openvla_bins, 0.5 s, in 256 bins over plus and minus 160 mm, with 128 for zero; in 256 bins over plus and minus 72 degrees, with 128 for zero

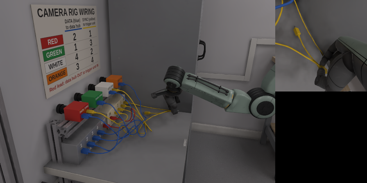R 174 99 1054, 28 87 41, -13 -39 91, 0, tips 22 43 129, 25 69 131, 8 53 77, -14 51 68. Camera 512, 0 -93 -36

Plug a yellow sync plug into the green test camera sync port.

115 94 87 112 77 123 0 128 128 128 128 128 128 128 129 127 128 128 128
